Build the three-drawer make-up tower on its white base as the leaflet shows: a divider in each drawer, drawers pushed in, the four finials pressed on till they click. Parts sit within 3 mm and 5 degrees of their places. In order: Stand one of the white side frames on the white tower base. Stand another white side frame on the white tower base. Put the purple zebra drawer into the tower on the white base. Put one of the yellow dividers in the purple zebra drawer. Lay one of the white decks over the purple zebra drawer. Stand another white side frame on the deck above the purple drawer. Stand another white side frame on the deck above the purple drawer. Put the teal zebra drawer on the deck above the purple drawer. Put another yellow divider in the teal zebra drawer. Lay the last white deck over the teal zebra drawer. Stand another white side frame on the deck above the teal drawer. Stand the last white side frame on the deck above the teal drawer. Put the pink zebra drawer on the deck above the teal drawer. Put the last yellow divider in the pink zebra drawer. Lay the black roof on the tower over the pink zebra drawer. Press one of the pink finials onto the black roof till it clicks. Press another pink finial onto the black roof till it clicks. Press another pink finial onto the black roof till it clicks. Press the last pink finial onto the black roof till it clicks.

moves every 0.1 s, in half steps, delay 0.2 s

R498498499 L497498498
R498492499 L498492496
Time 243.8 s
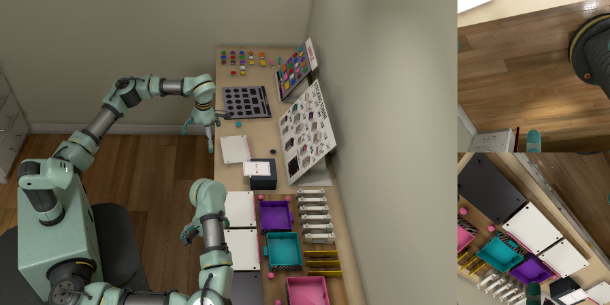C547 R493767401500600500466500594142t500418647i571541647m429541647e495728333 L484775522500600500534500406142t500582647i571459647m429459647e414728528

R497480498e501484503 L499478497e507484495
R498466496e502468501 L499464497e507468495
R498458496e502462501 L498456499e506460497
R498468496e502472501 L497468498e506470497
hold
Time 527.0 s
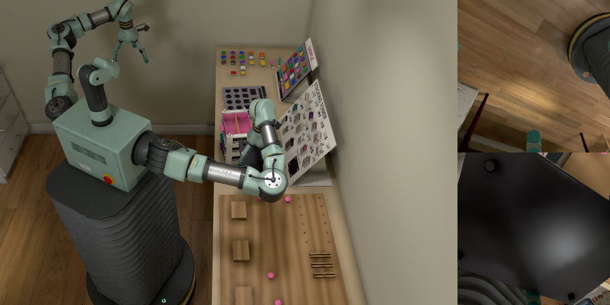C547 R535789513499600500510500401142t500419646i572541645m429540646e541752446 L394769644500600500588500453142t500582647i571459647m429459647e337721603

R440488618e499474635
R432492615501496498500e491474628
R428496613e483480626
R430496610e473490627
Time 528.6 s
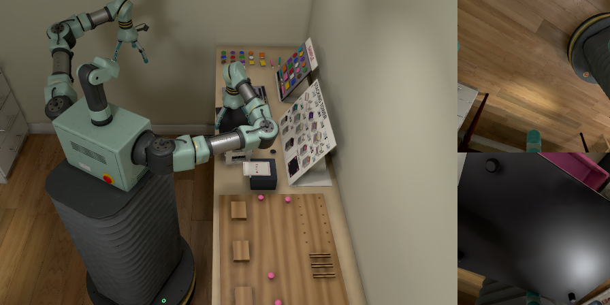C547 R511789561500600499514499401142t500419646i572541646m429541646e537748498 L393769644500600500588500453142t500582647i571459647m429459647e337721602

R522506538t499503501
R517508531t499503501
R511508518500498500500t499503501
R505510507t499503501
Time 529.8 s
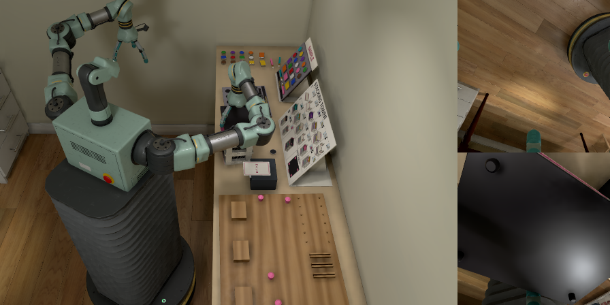C547 R516795570500600499515499401142t500419646i572541646m429541646e535750504 L393769644500600500588500453142t500582647i571459647m429459647e337721602

Rt499503501
Rt499503501
R498500499t499503501
R498506499t499503501m514498504
R499510497t499503501
R499510497t499503501
R499506497t499503501
Rt499503501
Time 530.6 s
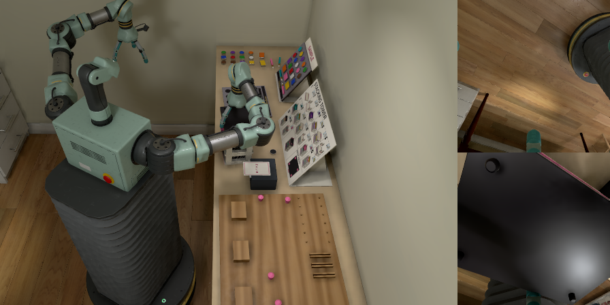C547 R516796570500600499515499401142t500419646i572541646m429541646e535751504 L393769644500600500588500453142t500582647i571459647m429459647e337721602

Rt499502501
Rt499502501
Rt499502501
R499500497i487497504m511497503
R499498497t500501500i495499502m505499502
Rt500499500i501500500m499500500
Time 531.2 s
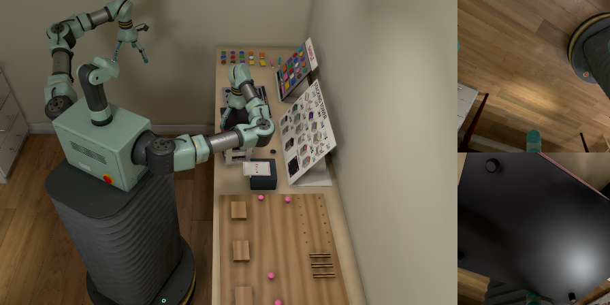C547 R516797570500600499515499401142t500419646i572541646m429541646e535751503 L393769644500600500588500453142t500582647i571459647m429459647e337721602

R499496497t500498500i502501500m499501500
R498494499t500497499i502501499m498502499
R498490499t500496498i502502498m498502498
R498484499t500491494i507505494m492505494
R499472497t500492495i506504495m494504495
R499460497i504502497
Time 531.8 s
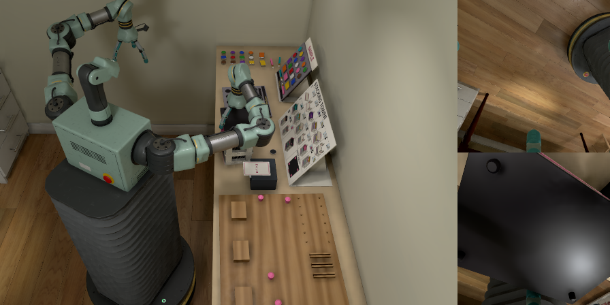C547 R516797570500600499515499401142t500416645i575543644m426542645e535751503 L393769644500600500588500453142t500582647i571459647m429459647e337721602

R501444491t500498499m499501499
R503432483
R509434473
R512450463
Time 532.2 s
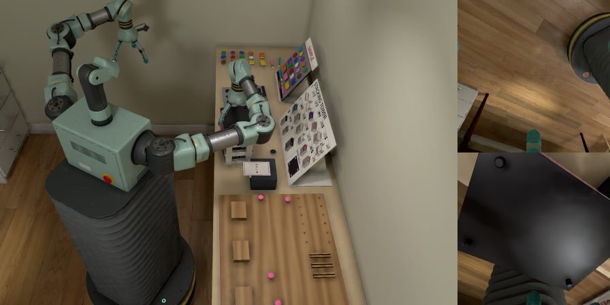C547 R516791570499600499515499401142t500408640i580546640m420546640e535747504 L393769644500600500588500453142t500582647i571459647m429459647e337721602

R510472467
hold
R502494492
hold
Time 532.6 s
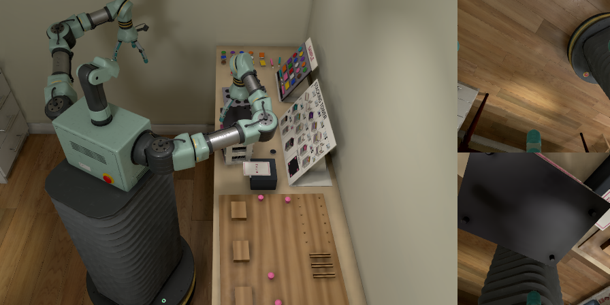C547 R518782565500600499515499401142t500408640i580546640m420546640e537741499 L393769644500600500588500453142t500582647i571459647m429459647e337721602

hold
R506500473500492500500t500503502i498499501m501499501
R516502444500484500500t500511506i491495506m508495506e517512454
R529504408500474500500t500512506i490495506m509495506
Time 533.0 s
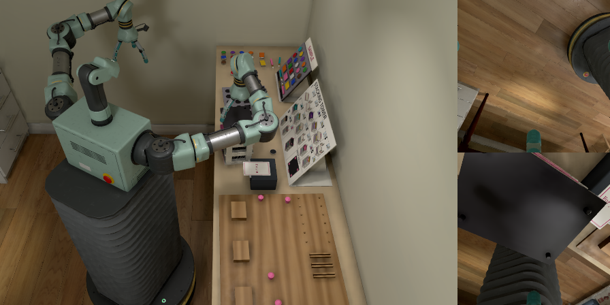C547 R518782564500600499515499401142t500408640i580546640m420546640e537740499 L393769644500600500588500453142t500582647i571459647m429459647e337721602

R537506387500468500500t500510504i491495505m510494505
R543508373500462500500t500506501i491495502m510494502
R545510369500460500500i490494501m509495501
R542516370500460500500t500503500i488493500m511494500
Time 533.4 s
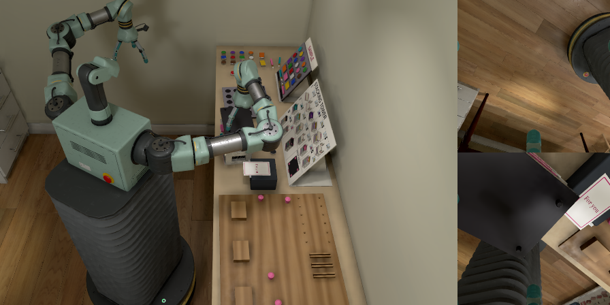C547 R523782551500600499528499404142t500419646i572542645m428541646e541742486 L393769644500600500588500453142t500582647i571459647m429459647e337720602

R541526372500460500500t500504500i489494500m510494500
R539544379500464500500t500510500i489494500m510494500
R538562386500466500500t500510500i489494500m510494500
R534580397500470500500t500510500i489493500m510494500
